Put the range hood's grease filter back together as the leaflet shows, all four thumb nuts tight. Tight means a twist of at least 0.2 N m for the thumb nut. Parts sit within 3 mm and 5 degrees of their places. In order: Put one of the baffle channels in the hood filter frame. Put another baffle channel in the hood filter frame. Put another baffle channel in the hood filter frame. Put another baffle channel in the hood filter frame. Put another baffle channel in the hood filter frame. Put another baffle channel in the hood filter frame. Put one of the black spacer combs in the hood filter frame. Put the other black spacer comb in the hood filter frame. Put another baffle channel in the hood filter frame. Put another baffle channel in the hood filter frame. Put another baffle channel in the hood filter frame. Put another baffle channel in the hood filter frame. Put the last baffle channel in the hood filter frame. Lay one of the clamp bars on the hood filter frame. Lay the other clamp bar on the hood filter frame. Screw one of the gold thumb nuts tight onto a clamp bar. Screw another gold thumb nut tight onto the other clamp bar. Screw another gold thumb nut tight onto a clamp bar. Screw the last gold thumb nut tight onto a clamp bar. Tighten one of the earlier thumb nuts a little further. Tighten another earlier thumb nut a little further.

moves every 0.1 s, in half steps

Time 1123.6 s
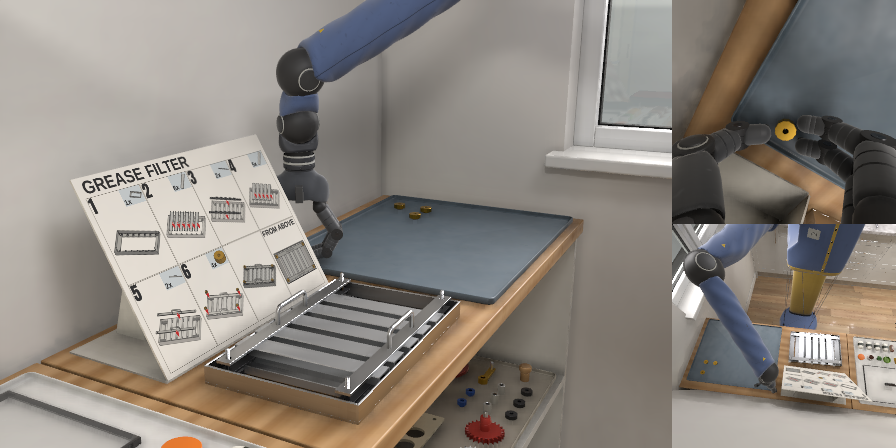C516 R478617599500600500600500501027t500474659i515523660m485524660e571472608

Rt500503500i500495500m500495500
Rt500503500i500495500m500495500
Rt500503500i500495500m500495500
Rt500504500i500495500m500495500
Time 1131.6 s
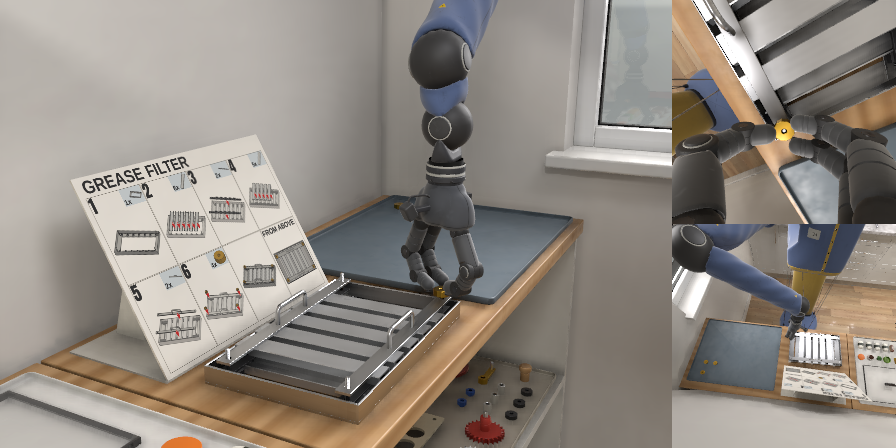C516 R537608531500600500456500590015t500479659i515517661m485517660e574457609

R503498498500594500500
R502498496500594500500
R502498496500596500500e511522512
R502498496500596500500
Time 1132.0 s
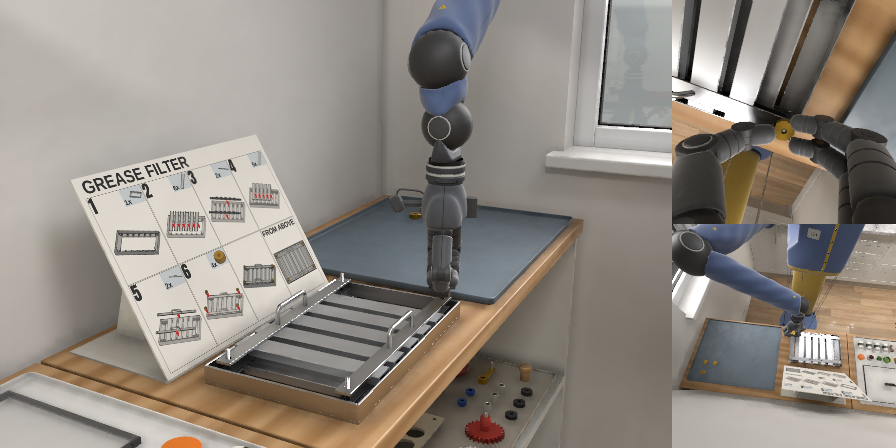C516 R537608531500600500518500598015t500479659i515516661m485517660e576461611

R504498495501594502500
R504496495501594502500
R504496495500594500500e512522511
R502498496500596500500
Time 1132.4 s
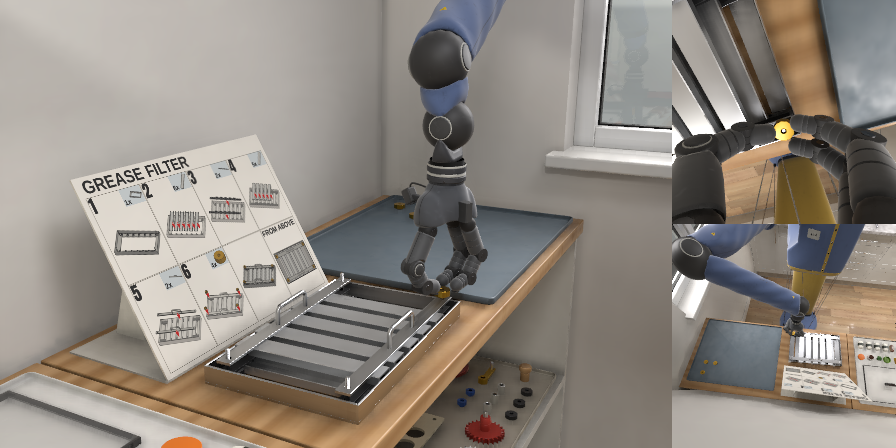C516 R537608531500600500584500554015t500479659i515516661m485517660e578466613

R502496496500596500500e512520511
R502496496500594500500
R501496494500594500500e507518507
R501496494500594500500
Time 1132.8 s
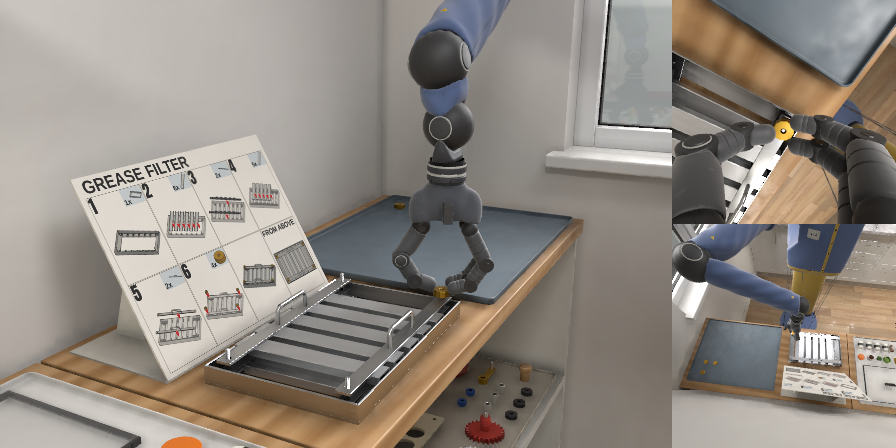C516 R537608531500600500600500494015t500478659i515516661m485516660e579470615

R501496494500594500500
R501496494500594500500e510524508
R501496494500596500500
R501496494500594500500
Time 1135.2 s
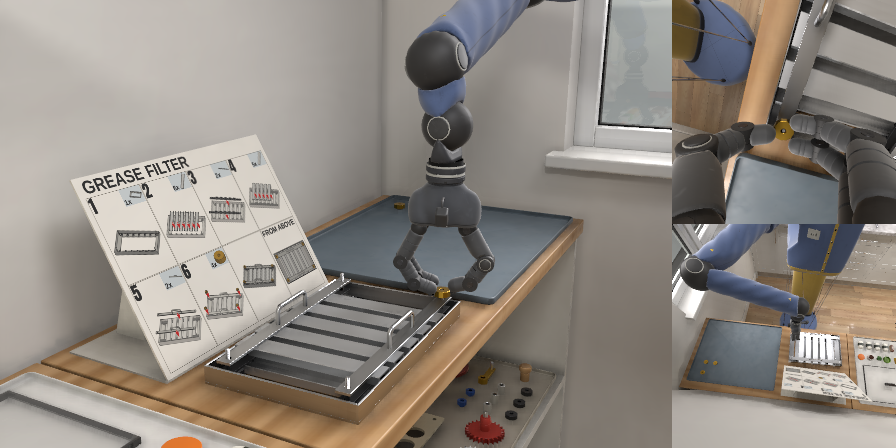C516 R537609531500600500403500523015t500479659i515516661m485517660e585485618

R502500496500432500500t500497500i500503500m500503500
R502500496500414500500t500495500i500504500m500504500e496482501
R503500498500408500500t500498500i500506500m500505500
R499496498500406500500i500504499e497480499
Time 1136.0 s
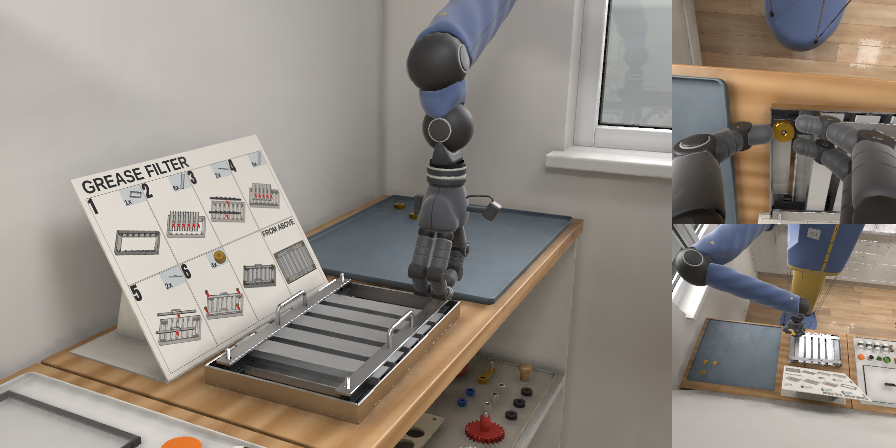C516 R537609531500600500458500409024t500476659i515522660m485522661e581476616

R501496497500412500500
R501500497500410500500
R501498497500406500500
R501498497502404499500e495482496
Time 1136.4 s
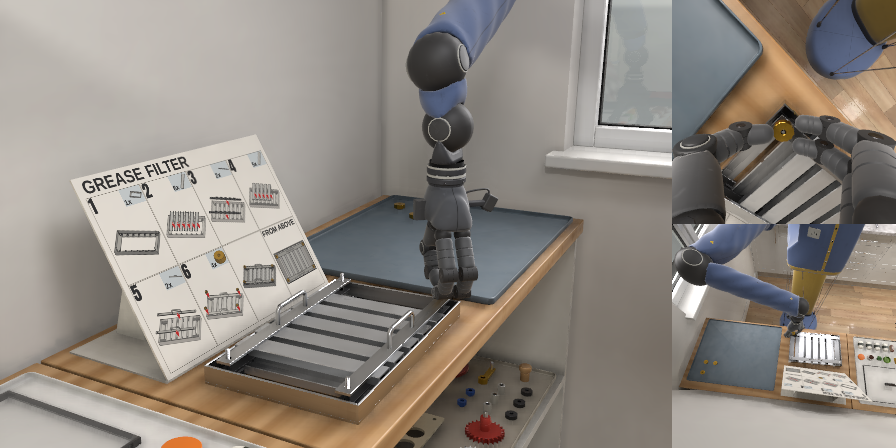C516 R537609531500600500527500404023t500476659i515522660m485521661e581475616

R501496497502408499500
R501496497500406500500e498478497
R501496497500404500500t500501500
R502498496500406500500i500499500
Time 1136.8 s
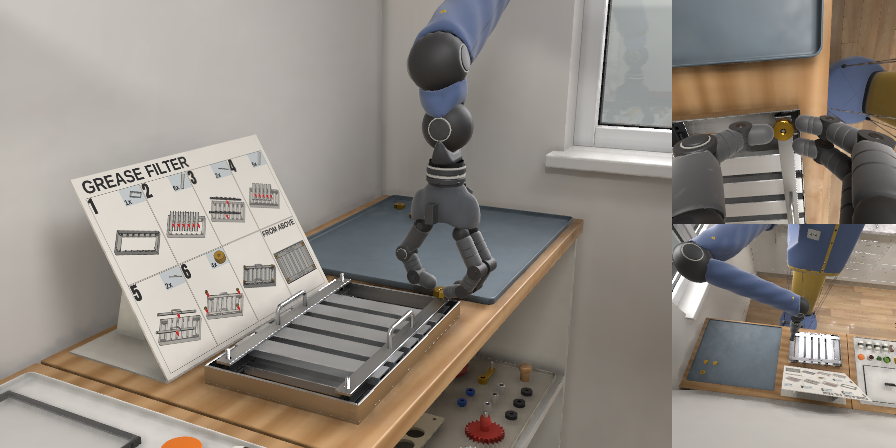C516 R537609531500600500584500446023t500476659i515522660m485521661e579470614

R501498497500406500500e498482497
R501498497500404500500
R501498497500406500500e492478491
R501498497500406500500
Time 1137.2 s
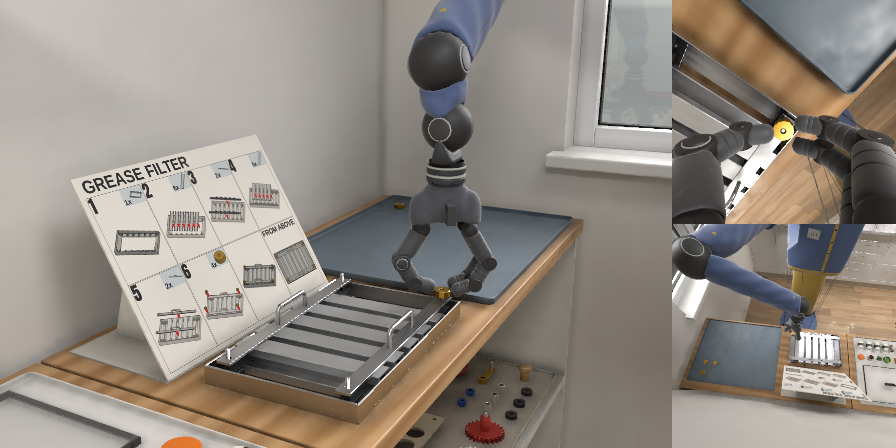C516 R537609531500600500600500506022t500477659i515521660m485521661e577465612

R501498497500406500500
R501498497500406500500
R501496497500406500500e494478492
R501498497500404500500
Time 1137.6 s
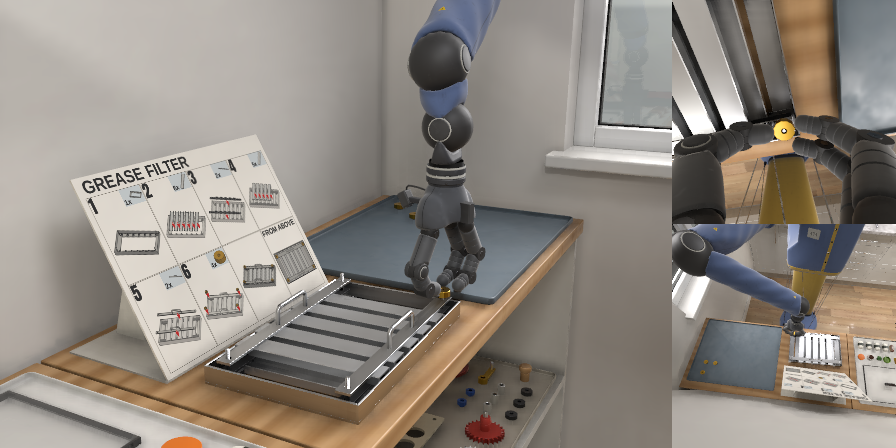C516 R537609531500600500571500571022t500477659i515521660m485521661e575461610

R501498497500404500500
R501496497500406500500e494478492
R502498496500406500500
R502498496500406500500
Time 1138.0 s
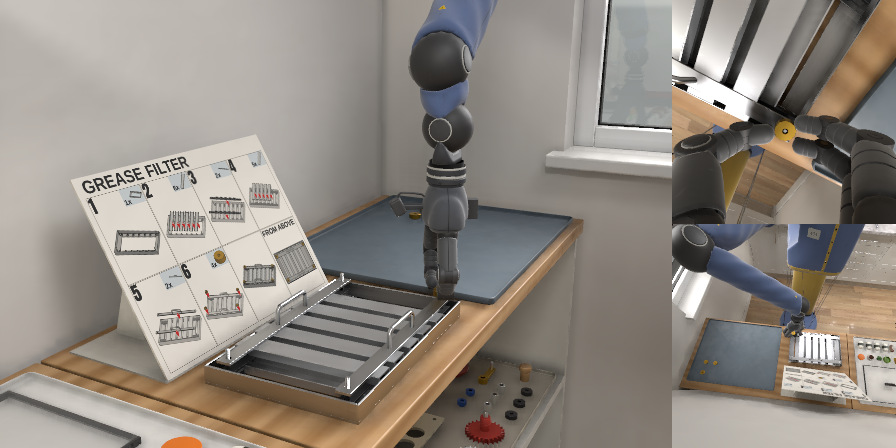C516 R537609530500600500496500600022t500477659i515521660m485521661e573456608

R501496497500406500500e495478489
R502496499500406500500
R502498499500406500500
R501498497500420500500e492482488
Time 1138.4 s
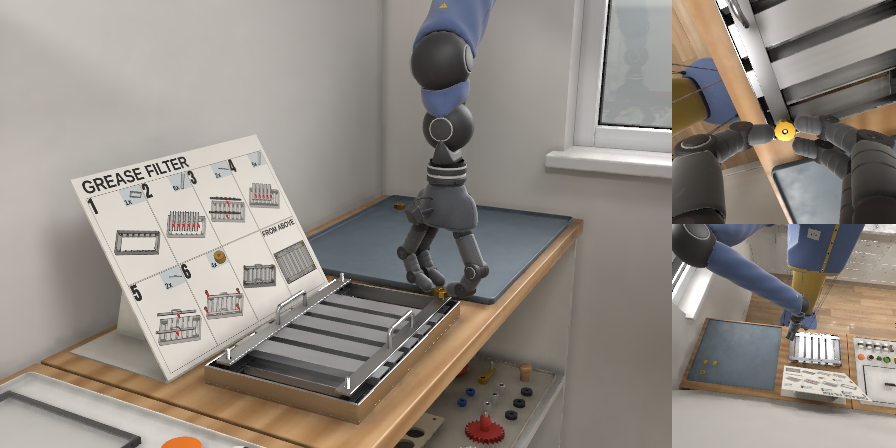C516 R537609531500600500432500573022t500477659i515521660m485521661e571451605

R501498497502458499500
hold
R501498497500500500500
hold
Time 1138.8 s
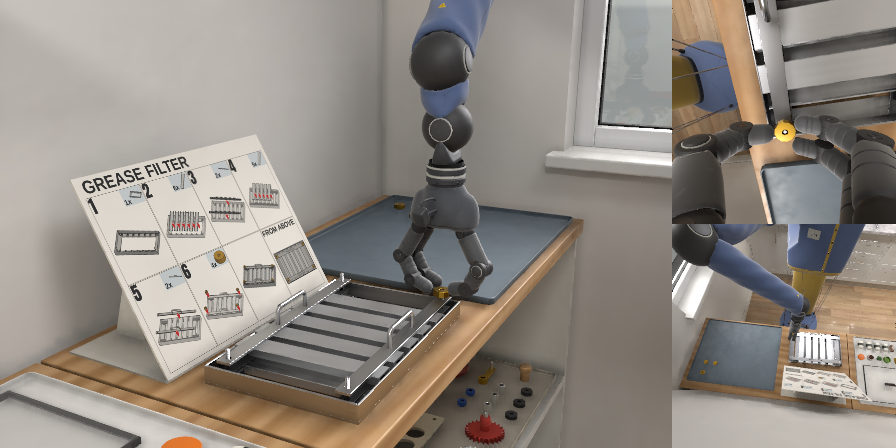C516 R537609531500600500424500565022t500477659i515521660m485521661e570449603

hold
Rt500505500i500495500m500494500
hold
Ri500495500
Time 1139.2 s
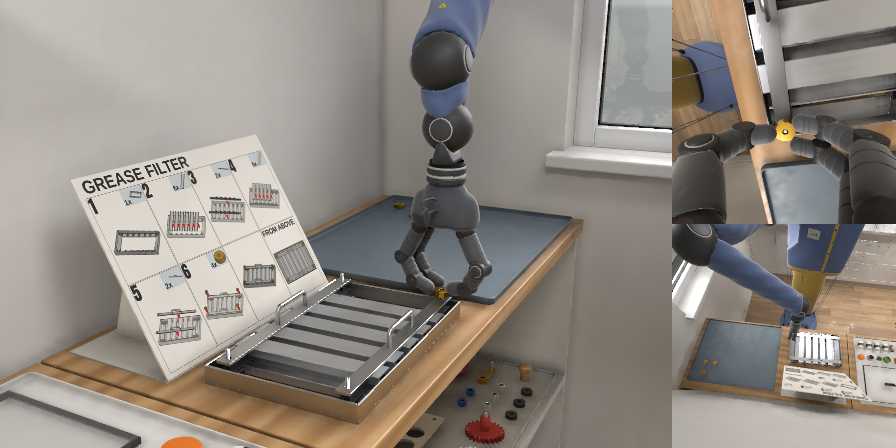C516 R537609531500600500424500565016t500480659i515518661m485518661e570449603

Rt500499499i500499499m500499499
Rt500502498i500497498m500497498
Rt500505497i500495497m500495497
Rt500507497i500494497m500493497
hold
R501498497500514500500t500507497i500493497e515528521
R501498497500552500500e529554538
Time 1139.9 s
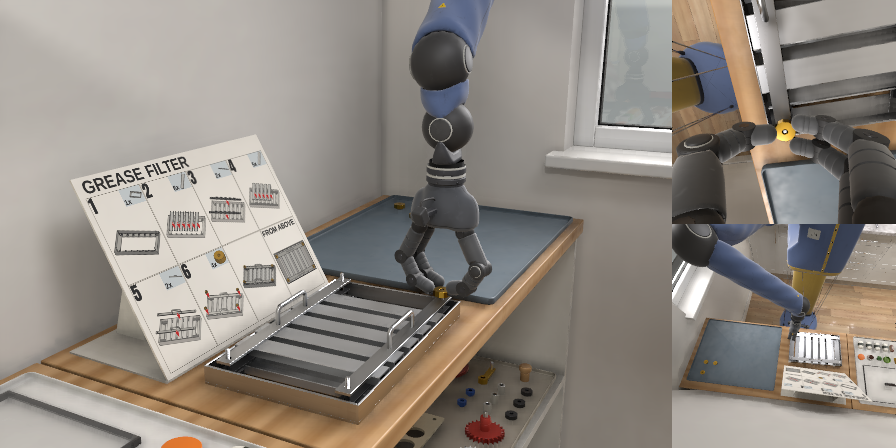C516 R537609531500600500425500566015t500480658i515518661m485518661e571451605

R501498497500584500500m500492496
R501498497501594502500
R501498497501594502500
R501498497500594500500
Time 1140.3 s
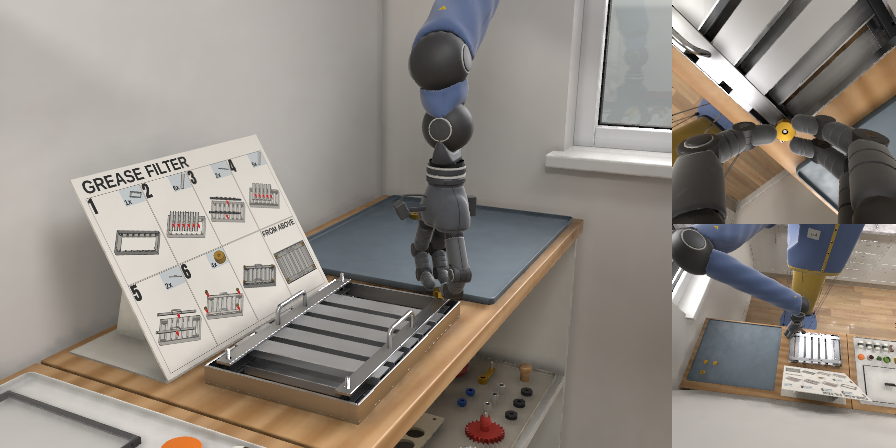C516 R537609531500600500485500599015t500480659i515518661m485518661e575460610

R501498497500596500500e511522512
R501498497500596500500
R501498497501594502500
R501498497501594502500e514524513
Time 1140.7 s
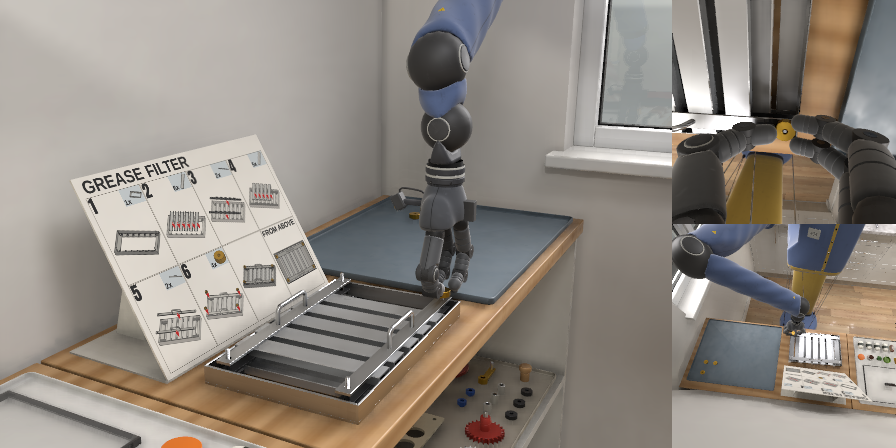C516 R537609531500600500555500583015t500480659i515518661m485518661e577465612

R501498497500594500500
R501498497500594500500e512522511
R501498497500596500500
R501498497500596500500
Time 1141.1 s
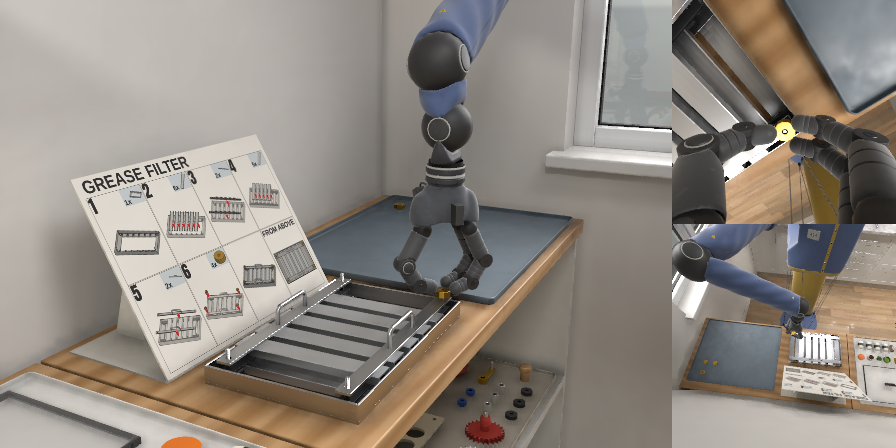C516 R537609531500600500597500526015t500480659i515518661m485518661e579470614

R501498497500594500500e507516507
R501498497500594500500
R501498497500594500500
R502498496500594500500
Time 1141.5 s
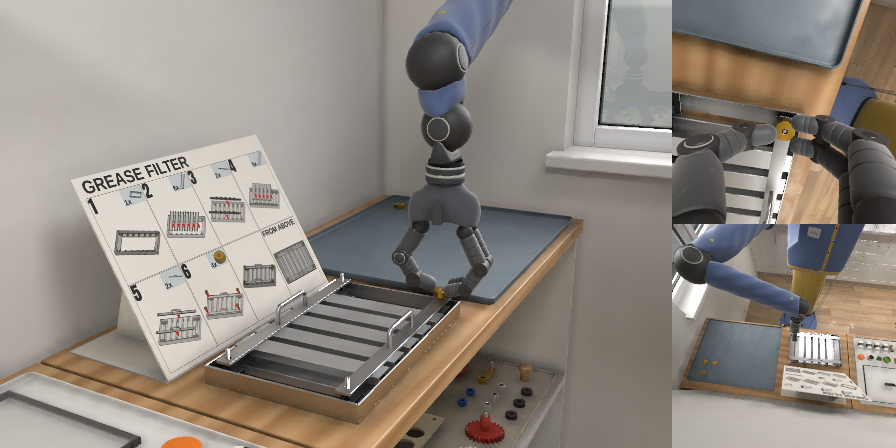C516 R537609531500600500589500455015t500480659i515518661m485518661e581474616

R501498497500594500500e509518506
R501498497500592500500e504504502
R502498496500588500500
R501498497500588500500e503506505
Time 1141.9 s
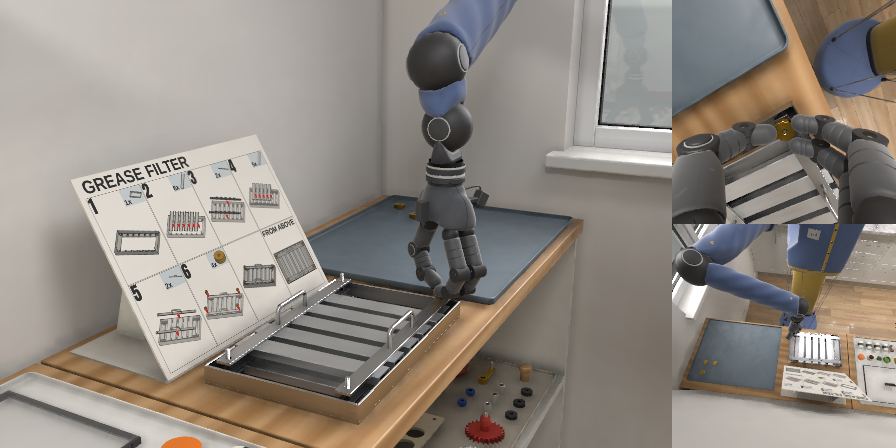C516 R537609531500600500539500408015t500480659i515517661m485517661e582476617

R501498497500592500500
R501498497500592500500
R501498497500594500500e510518508
R501498497500594500500
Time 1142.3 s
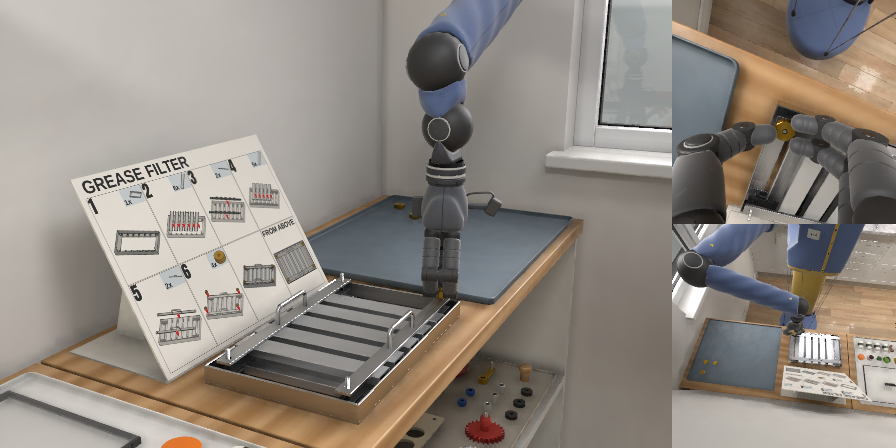C516 R537609531500600500470500405015t500480659i515517661m485518661e583479617

R501498497500596500500
R501498497500594500500e513520508
R501498497500596500500
R501498497501594502500e508514504
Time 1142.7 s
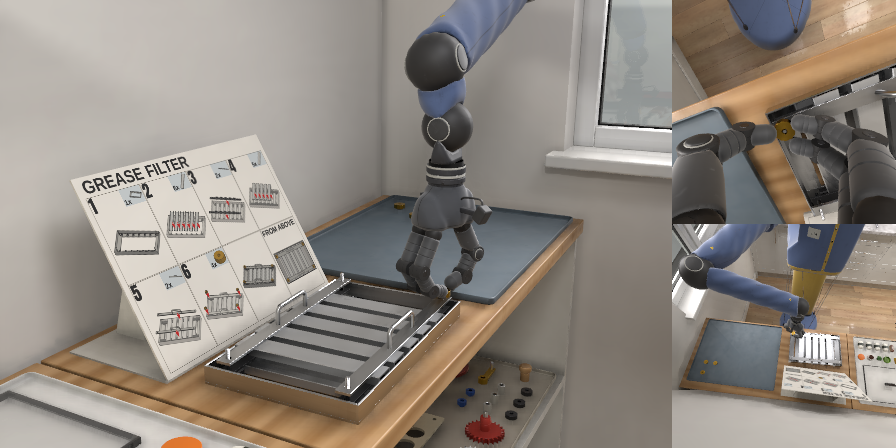C516 R537609531500600500414500449015t500480659i515517661m485517661e584483618

R501498497501594502500
R501498497500594500500
R501498497498590501500e513518505
R501498497500560500500
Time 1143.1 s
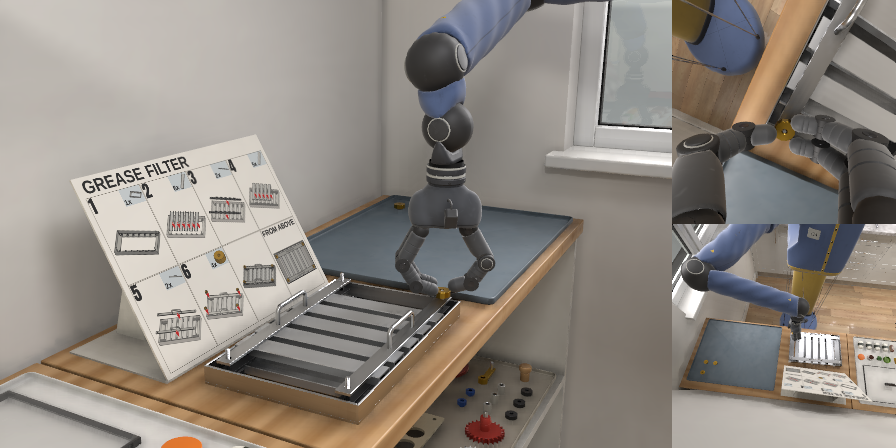C516 R537609531500600500402500517015t500480659i515517661m485517661e586487619

R501498497500522500500
hold
Rt500506497i500494496m500494496
Rt500504498i500496497m500496497
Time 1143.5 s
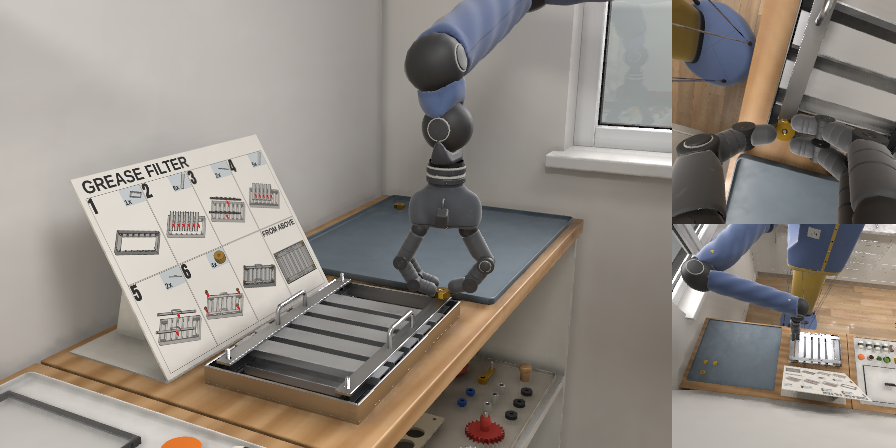C516 R537609531500600500404500527015t500480659i515517661m485518661e586487619

Rt500501499i500498499m500498499e500492500
R499500498500496500500t500499500i500501500m500501500e495480496
R499502498500468500500t500498500i500502500m500502500e488460494
R501502497500434500500t500497500i500504500m500504500
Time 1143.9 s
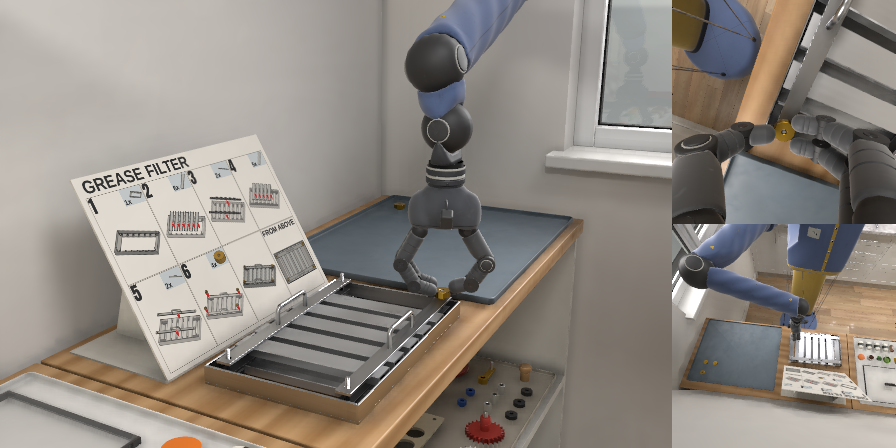C516 R537610531500600500401500510018t500478658i515519661m485519661e583482618

R501500497500416500500t500497500i500504500m500504500
R499498498500410500500e497484499
R501498497500408500500i500502500m500502500
R502496496500410500500t500501501e495484496
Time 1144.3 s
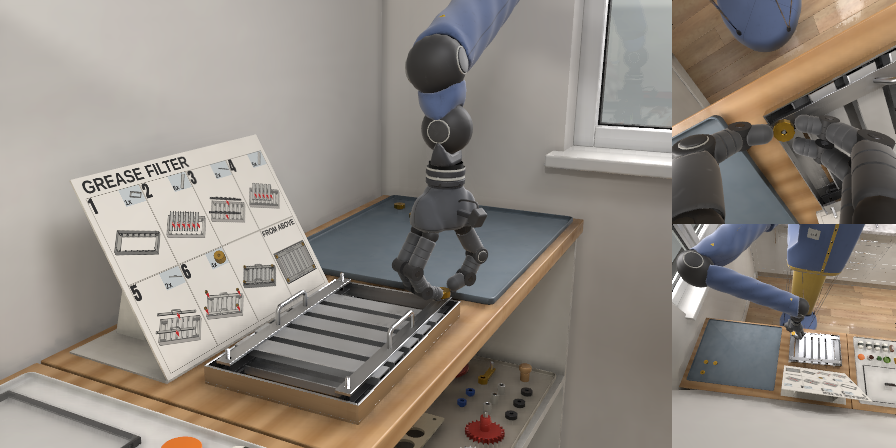C516 R537610531500600500417500445024t500476658i515522661m485522661e582478617

R501496497500412500500e501496502
R501496497500410500500t500501500
R501498497500408500500m500499500
R501498497500408500500i500499500
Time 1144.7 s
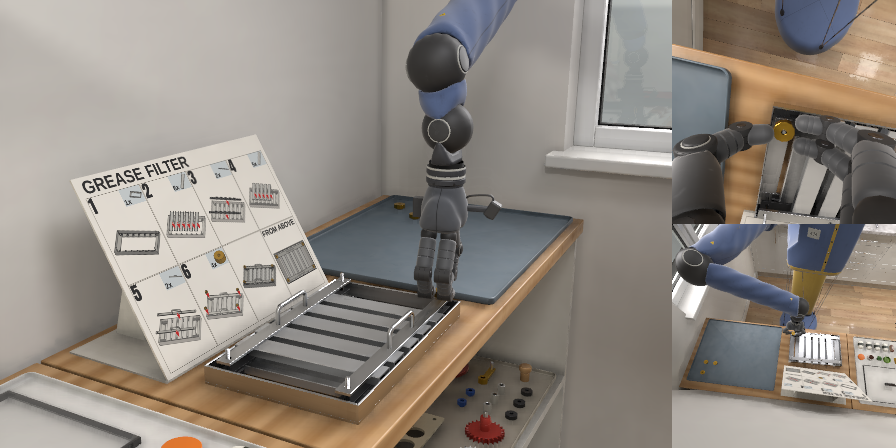C516 R537609531500600500464500407023t500477659i515522661m485522661e581476616

R501498497502406499500e496482498
R501498497502406499500
R499498496500406500500e494480495
R501498497500406500500
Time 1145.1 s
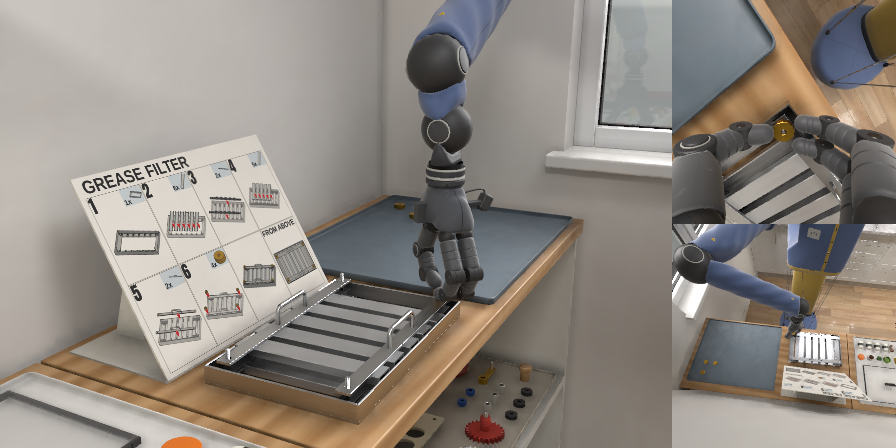C516 R537609531500600500543500410022t500477659i515522661m485522661e579472615

R501498497500406500500
R503498498500406500500e497484495
R501496497500404500500
R501496497500406500500
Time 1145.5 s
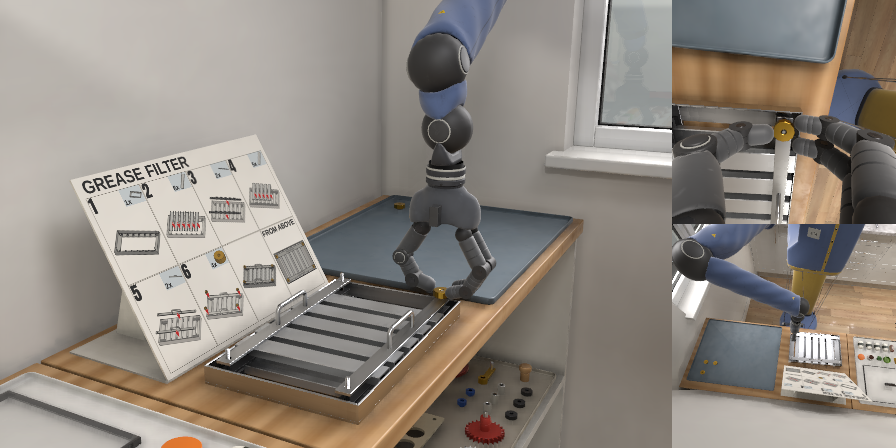C516 R537609531500600500592500461022t500477659i515522661m485522661e578467613

R501498497500406500500e495480493
R501498497500404500500
R501498497500406500500
R501498497500406500500e497482495
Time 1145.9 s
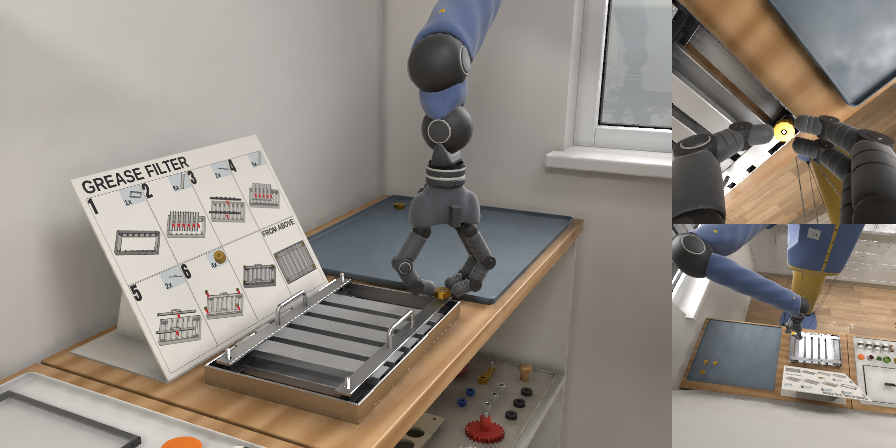C516 R537610531500600500595500532022t500476659i515522661m485522661e576463611

R501498497500406500500m500500499
R501496497500406500500e493478490
R501496497500406500500
R501498497500406500500
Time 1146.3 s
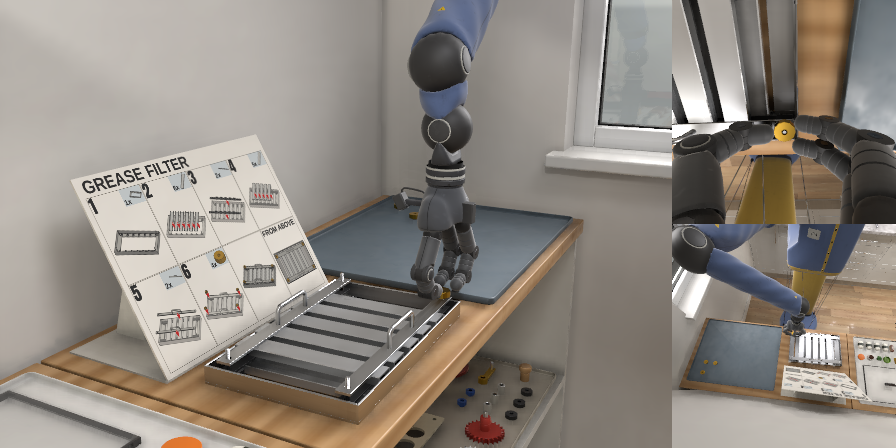C516 R537609531500600500550500587022t500477658i515522661m485521660e574458609

R503500498500406500500e492480488
R501498497500406500500
R501496497500408500500
R501496497500406500500e492480488
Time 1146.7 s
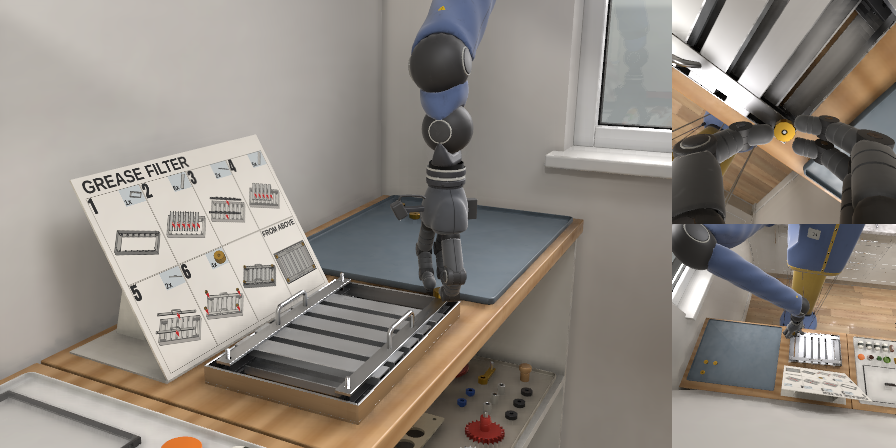C516 R537610531500600500480500598022t500477658i515522661m485521660e571453606

R501498497500404500500
R501498497500404500500
R501498497500418500500e494482487
R502496499500454500500
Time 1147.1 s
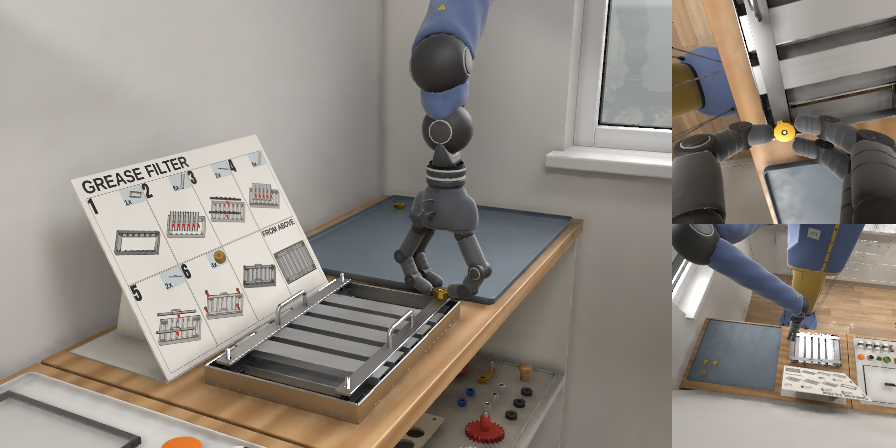C516 R537610531500600500425500567022t500477658i515521661m485521660e569448602

R501496497500486500500
hold
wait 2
Rt500502500i500498499m500499500
Rt500505500i500494499m500495500
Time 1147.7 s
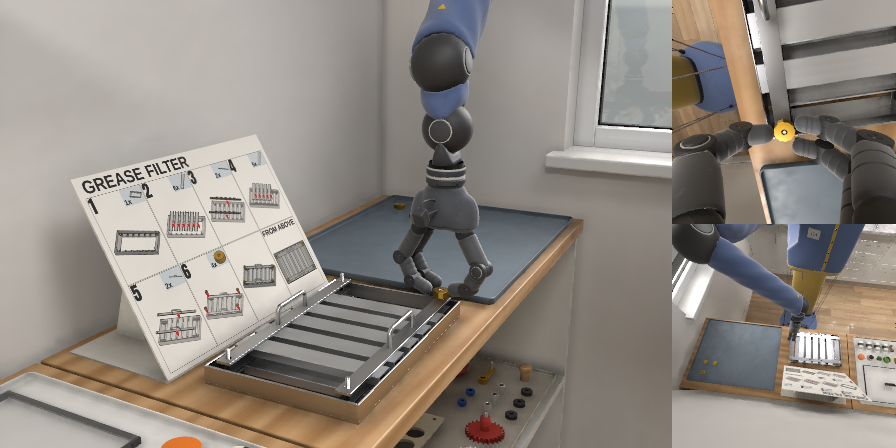C516 R537610531500600500424500565022t500477658i515521660m485521660e569447602

hold
Rt500499500i500495500m500495500
Ri500501500m500499500
Rt500502498i500498499m500499499
Rt500506497i500497498m500497498
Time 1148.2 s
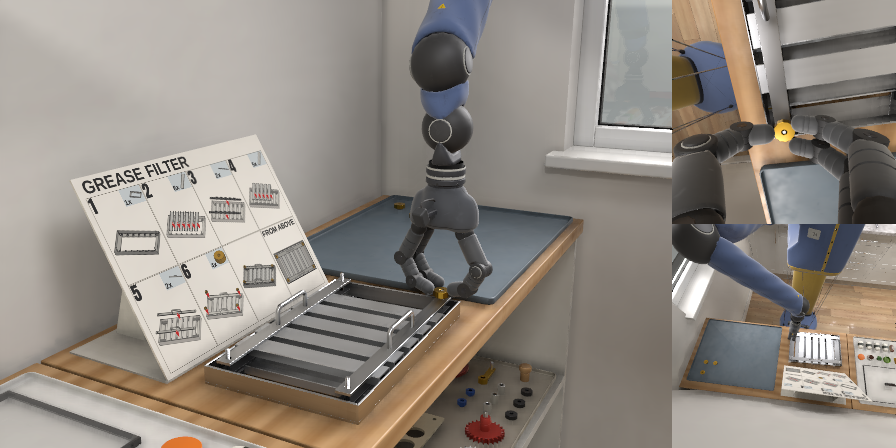C516 R537609531500600500424500565017t500477659i515517660m485517660e569447602

Rt500507497i500495498
Rm500496498
R501498497500528500500t500506498i500494498m500495498e524548532
R501498497500568500500e548594562
R502498499500590500500t500506498i500494497
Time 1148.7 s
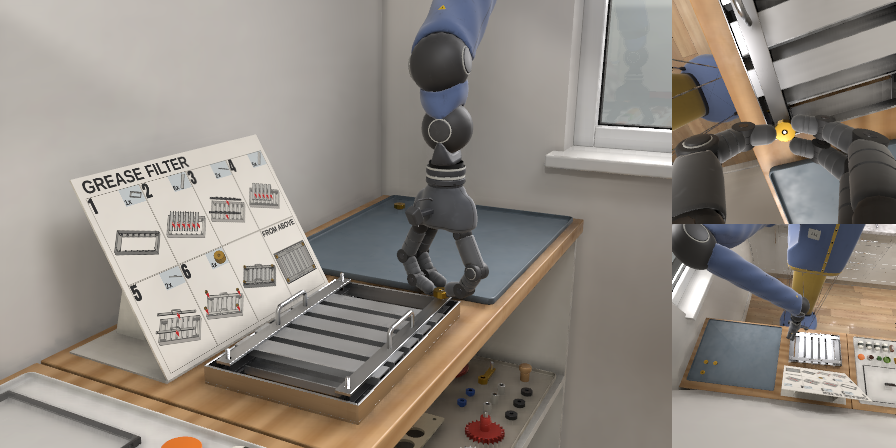C516 R537609531500600500442500581015t500480658i515517661m485518660e574457608

R501500497501596502500t500507497i500493496m500494497
R502500496503596501500
R502500496500596500500m500494497
R502500496500596500500
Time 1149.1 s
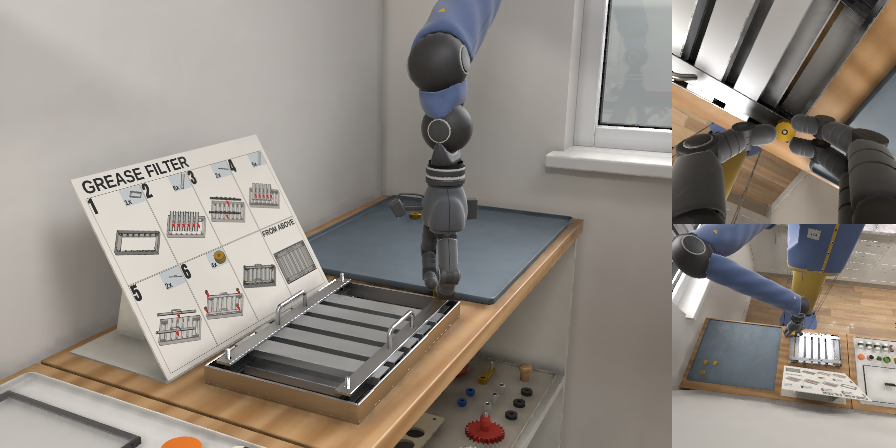C516 R537609531500600500510500599015t500480658i515518661m485518660e576464612

R502500496500596500500
R502500496501596502500e508522509
R502500496501594502500
R502500496500594500500
